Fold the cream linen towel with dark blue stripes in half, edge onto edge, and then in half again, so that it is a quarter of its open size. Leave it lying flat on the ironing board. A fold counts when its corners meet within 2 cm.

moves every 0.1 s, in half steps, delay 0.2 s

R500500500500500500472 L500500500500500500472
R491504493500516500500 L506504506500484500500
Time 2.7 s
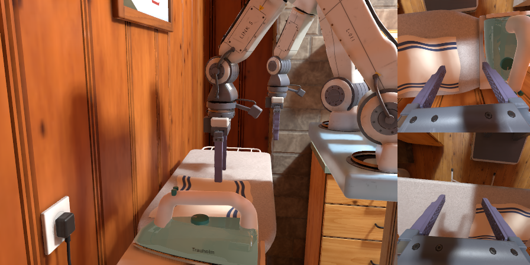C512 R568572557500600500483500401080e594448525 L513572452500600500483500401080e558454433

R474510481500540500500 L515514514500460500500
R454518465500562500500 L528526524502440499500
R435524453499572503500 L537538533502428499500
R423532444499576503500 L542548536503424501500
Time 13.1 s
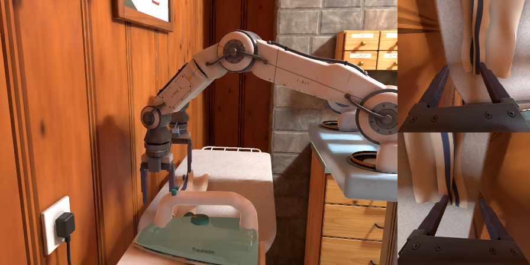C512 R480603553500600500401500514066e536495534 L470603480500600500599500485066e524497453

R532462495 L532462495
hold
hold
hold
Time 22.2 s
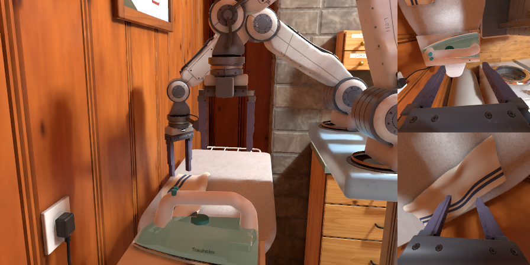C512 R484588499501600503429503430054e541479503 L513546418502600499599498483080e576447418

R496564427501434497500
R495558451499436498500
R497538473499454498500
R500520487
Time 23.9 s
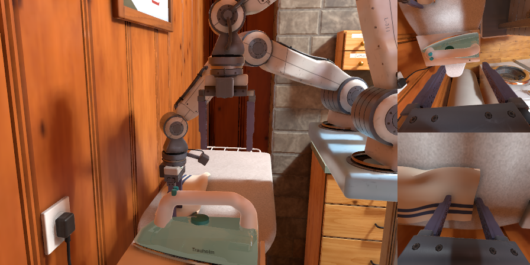C512 R483609478501600504480504402054e534496489 L513546418502600499599498483080e577447418

R503506508
R503506514504500499490
R504506518
R505506520506500500490
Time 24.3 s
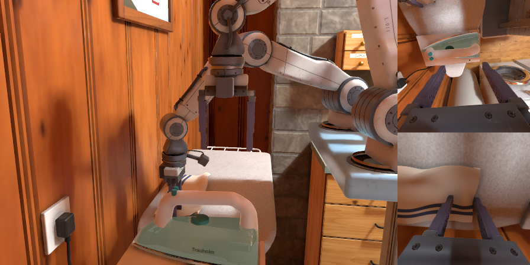C512 R483610478501600504481504402045e534496489 L514546418502600499599498483080e576447418

R505506521
R507506519506500498490
R505506521508500497490
R504506518506500498492
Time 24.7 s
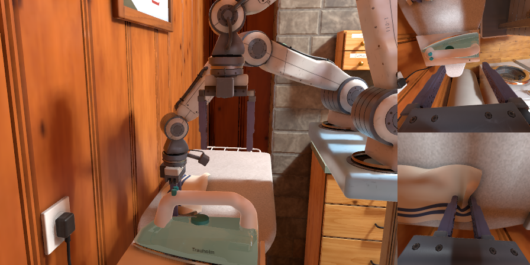C512 R483610480501600506481506402026e534495490 L514546418502600499599498483080e576447418

R506506517504500499492
R504506511
hold
hold
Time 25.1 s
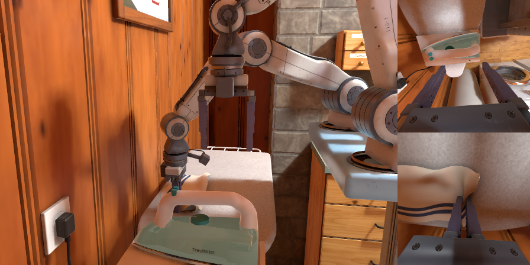C512 R484610482501600509481509402008e534495490 L514546418502600499599498483080e576447418

hold
hold
R503490509497500499500
R505472515494500500500
R504446524490498501495
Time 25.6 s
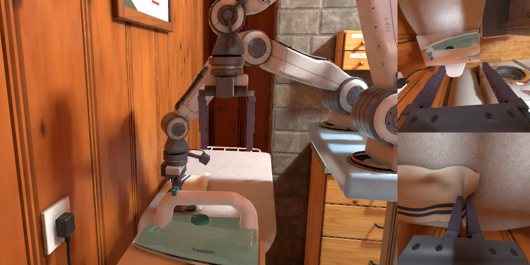C512 R484610483501600509481509402008e534495490 L514546418502600499599498483080e577447418

R503426533488498502500
R505420543486498503500
R506420553486498503500
R505422557486498503500
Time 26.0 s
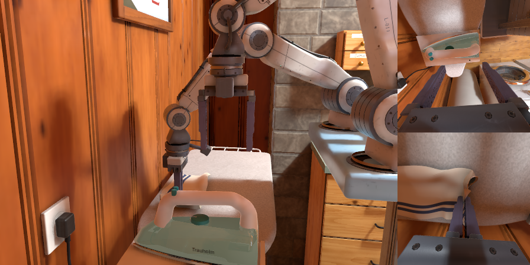C512 R484603487501600504482504402004e536489495 L513546418502600499599498483080e577447418

R505424562485498501500
R506426564487498500500
R506430566487498500500
R508434569488498502500
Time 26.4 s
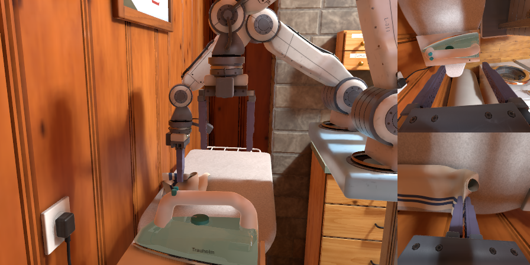C512 R485591494499600497483497402003e542478503 L513546418502600499599498483080e577447418

R508440571486496503500
R507450568486496503500
R505462557488498502500
R503478539492498501500
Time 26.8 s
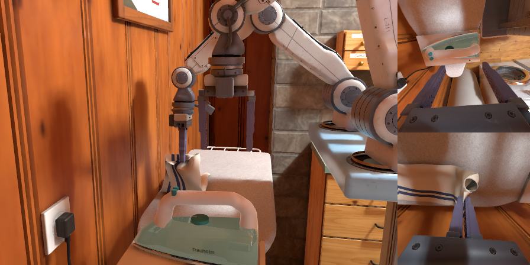C512 R486579507498599489484489402003e547472511 L513546418502600500599498483080e577447418

hold
R501496508498500501500
R501500502
hold
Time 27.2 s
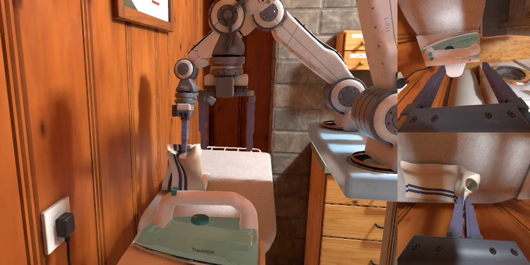C512 R487574514497599483486483402003e549470517 L514546418502600499599498483080e577447418

hold
hold
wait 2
R501502515496500501500
R503506533492500501500
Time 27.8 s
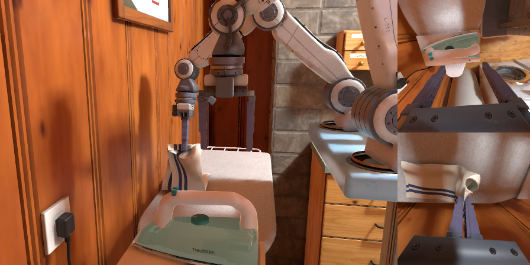C512 R487574515497599483485483403003e549470517 L513546418502600499599498483080e577447418

R505512556488498502500
R508518569488498502500
R507528574488498502500
R506536572488500502500
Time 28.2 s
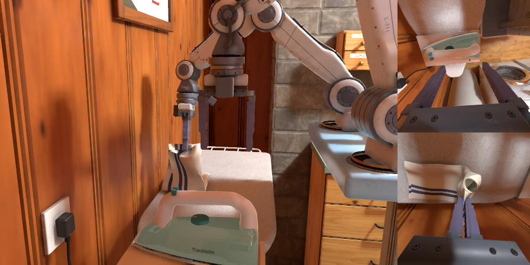C512 R488575520496598479486479403003e549470520 L513546418502600499599498483080e577447418

R505546568496500501500
R506554564504500501500
R504560558510500499500
R504566554512500498500
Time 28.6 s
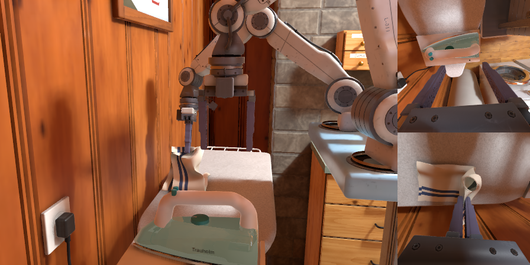C512 R489581532496597474487474404003e547475529 L514546418502600499599498483080e577447418

R502570548512500498500
R504572541513498500500
R503570533513498500500
R503564527513498500500
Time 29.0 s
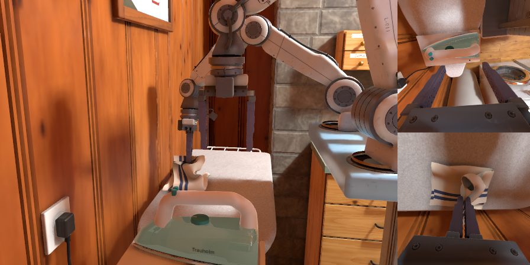C512 R490592541497598480486480403003e544481533 L514546418502600499599498483080e577447418

R502556518512500498500
R500546511512500498500
R499530504
hold
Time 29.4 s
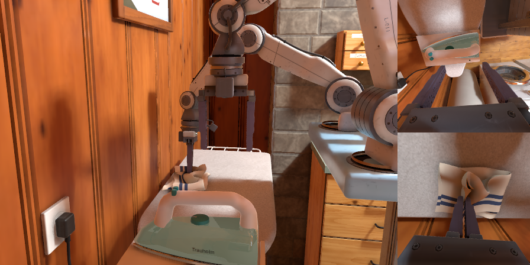C512 R490603545498599487487487402003e540487535 L513546418502600499599498483080e577447418

hold
hold
R503502508506500498515
R503500516512500498531
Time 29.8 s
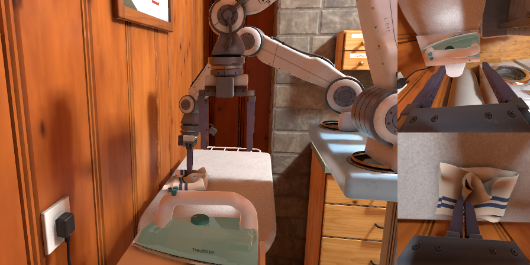C512 R490605546498599490487489401003e539489534 L514546418502600499599498483080e577447418

R506500528516500498500
R504500535516500498506
R506504542512500498500
R506506547
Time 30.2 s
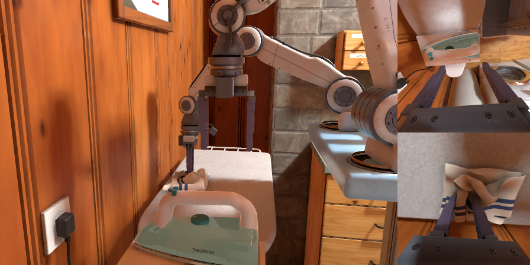C512 R491605548499600496487496401040e539489534 L514546418502600499599498483080e576447418

R507508550
R507506550
R508506548
R508502546
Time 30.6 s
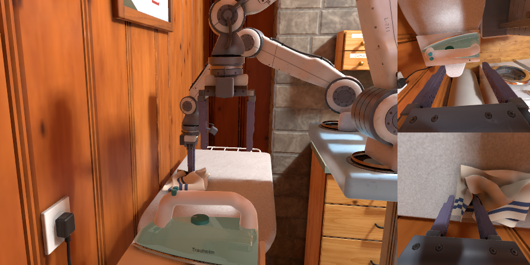C512 R492606556500600500487500401040e539490536 L513546418502600499599498483080e577447418

R508500546
R507496544
R505482538
R504464524
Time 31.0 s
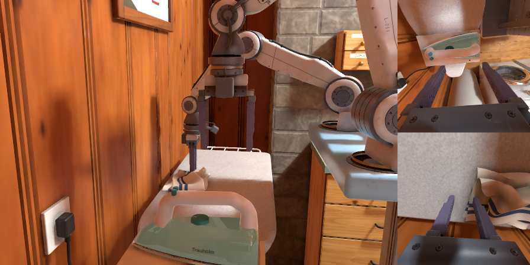C512 R493607564500600500487500401040e540492541 L513546418502600499599498483080e577447418

R499434498
R494412472
R491408439
R489420421
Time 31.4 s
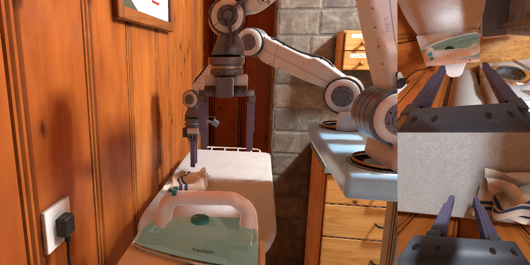C512 R494600567500600500487500401040e542489542 L513546418502600499599498483080e577447418

R491448433
hold
hold
hold
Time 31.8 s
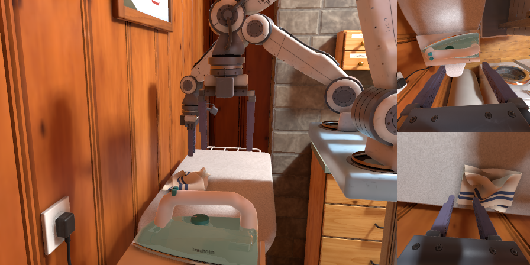C512 R492588556500600500487500401040e545480535 L513546418502600499599498483080e576447418

hold
hold
R488522483500500500460
R477544466
R469566454
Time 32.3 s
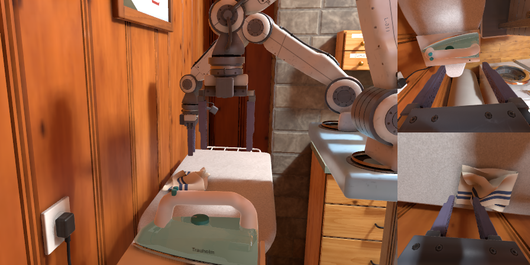C512 R492587555500600500487500401040e546479534 L513546418502600499599498483080e576447418

R469574454
R475574464
R484568474
R491554486
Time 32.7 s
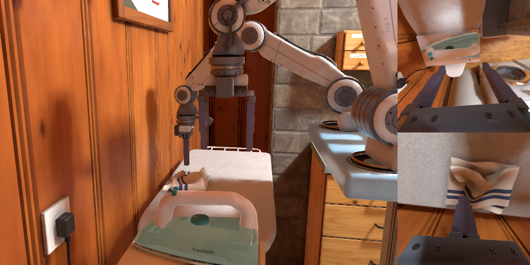C512 R487598548500600500487500401000e540485531 L514546418502600499599498483080e577447418

R497542492
R498528501
R499518504
R500510511
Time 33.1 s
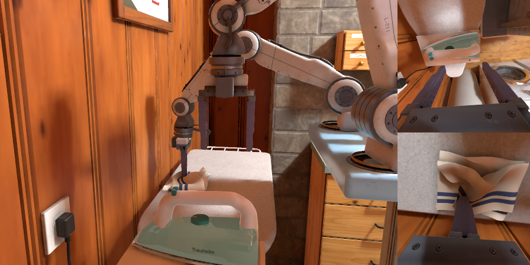C512 R485607546500600500487500401000e536492530 L513546418502600499599498483080e577447418

R500504517
R497500522
R499500526
R497500529
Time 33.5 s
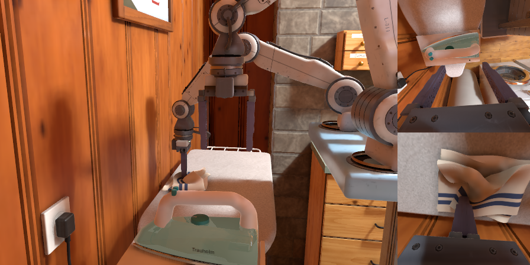C512 R485608548500600500487500401000e536494531 L513546418502600499599498483080e577447418

R497500529
R498500520
hold
hold
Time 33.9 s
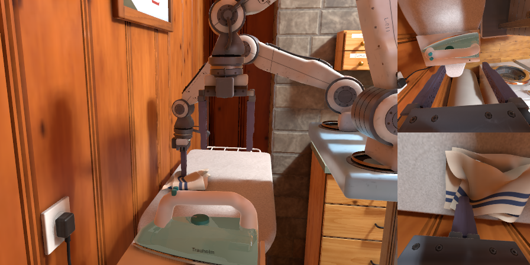C512 R485608552500600500487500401000e536495534 L513546418502600499599498483080e577447418

R501500502
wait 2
R500500506
R500500513
R500500517
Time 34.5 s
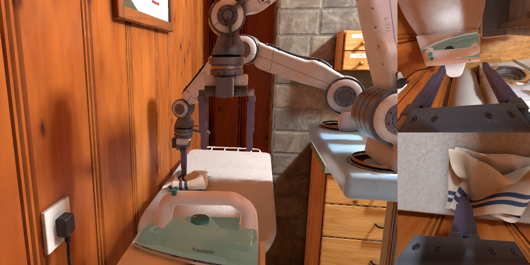C512 R485608553500600500487500401000e536495535 L513546418502600499599498483080e577447418

R500498517
R500486513
R501470510
R507446513
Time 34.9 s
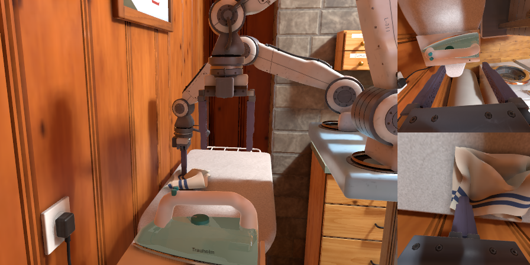C512 R485608555500600500487500401000e536496536 L513546418502600499599498483080e577447418

R517428519
R529410534
R537406544
R530430536
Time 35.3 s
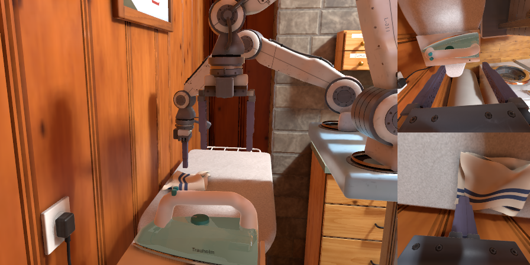C512 R486599558500600500487500401000e539491536 L513546418502600499599498483080e577447418

R518462521
hold
hold
hold
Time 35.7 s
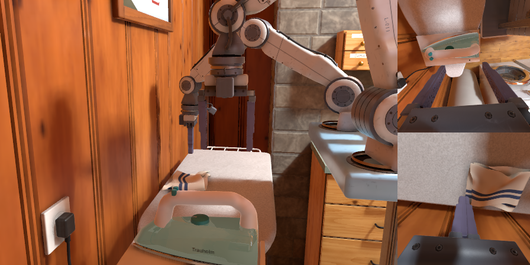C512 R491589563500600500487500401000e545483538 L513546418502600499599498483080e576447418

hold
R496504495499466503500
R490508491496432506500
R484514484494406508500
R481518481494396508500
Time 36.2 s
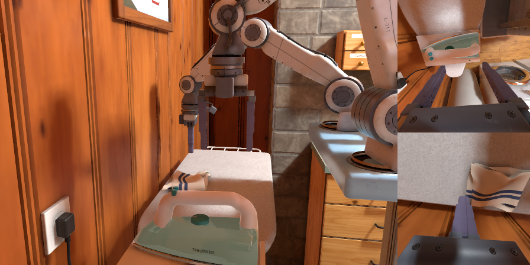C512 R491589563500600500491500400000e545482538 L514546418502600499599498483080e577447418

R480520479494394508500
R479522478493392509500
R480520479493392509500
R483518481493392509500
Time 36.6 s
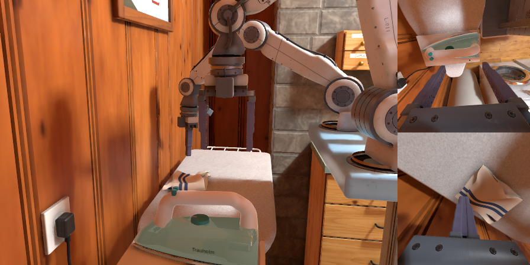C512 R488591561497600496545498411000e544484538 L513546418502600499599498483080e577447418

R486514484493392509500
R487510488494398508500
R494508494496426506500
R497504497
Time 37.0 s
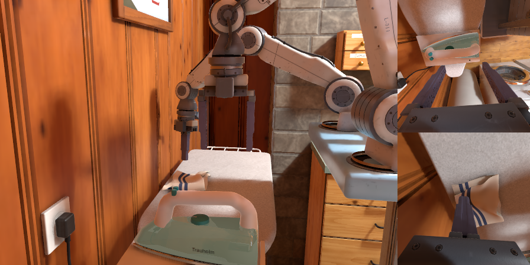C512 R485594557497599489588498453000e541489539 L513546418502600499599498483080e577447418

hold
R500500500
hold
hold
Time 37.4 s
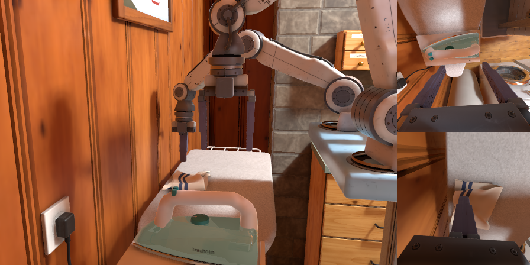C512 R484595556498599486599500483000e540491540 L513546418502600499599498483080e577447418

R501502468508500499500
R503506435515500499500
R501514400520500497500
R499524390522500496500
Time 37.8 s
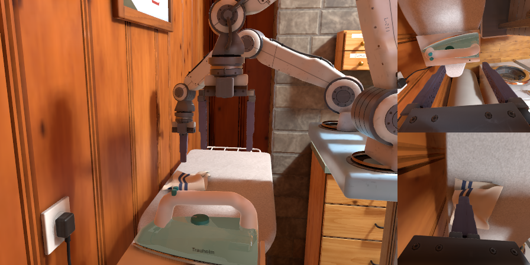C512 R484596554498599488599500483000e540491539 L513546419502600499599498483080e577447418

R501540400516500498500
R502552421510500499500
R502554451
R499548473
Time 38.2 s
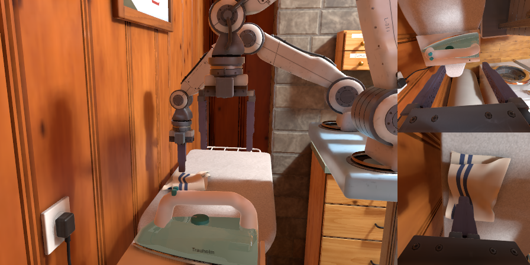C512 R484600537500600499599500483000e538487527 L513546418502600499599498483080e576447418

R498532488
R497520497
R492510503
R487504505
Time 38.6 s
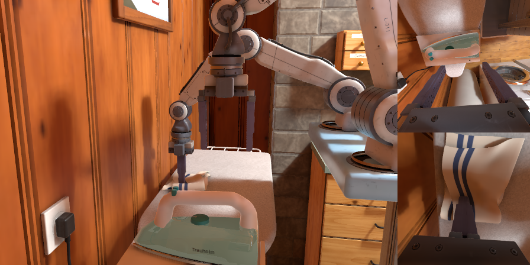C512 R484608533500600500599500483000e535492523 L513546418502600499599498483080e577447418

R481502507
R479500507
R477500508
R479498507
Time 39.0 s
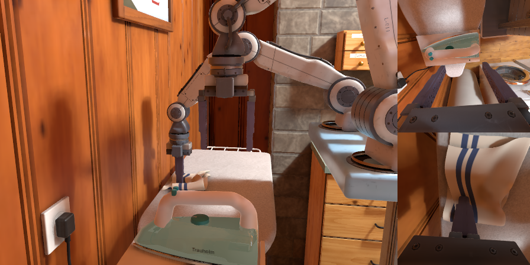C512 R481609533500600500599500483000e534494523 L514546418502600499599498483080e577447418

R485486505
R492470507
R499448528
R509434554498500501500
